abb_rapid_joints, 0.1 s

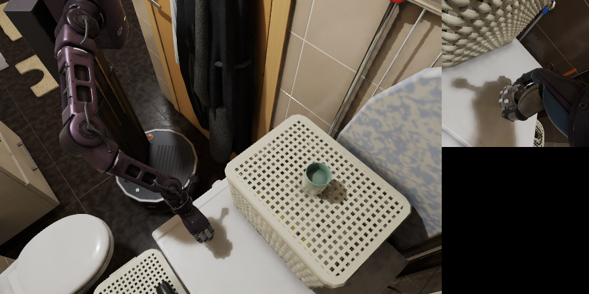R joints 45 76 -89 71 29 -24 91, 419 -570 70, 5 -4 -100, 75 -66 7, 53, tips 12 10 105, 18 75 106, 3 76 105, -11 73 102, -23 72 91. Torso joints 834. Camera 536 -828 1011, -7 51 -86, 100 7 -4
MoveAbsJ [44.7,75.6,-88.6,70.7,29.2,-24.3,90.7], vmax, fine, tool0;
g_MoveTo 53.1;
Set_thumb [12.2,9.8,104.7];
Set_index [17.7,74.6,106.0];
Set_middle [3.4,76.4,105.4];
Set_ring [-10.7,73.0,101.9];
Set_little [-23.0,71.9,91.3];
Set_torso [834.1];

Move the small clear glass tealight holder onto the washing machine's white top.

MoveAbsJ [41.0,69.9,-88.4,62.7,23.4,-20.9,97.0], vmax, fine, tool0;
g_MoveTo 38.4;
Set_thumb [11.4,25.9,102.7];
Set_index [17.4,68.7,106.1];
Set_middle [3.7,68.9,105.0];
Set_ring [-10.6,70.1,101.7];
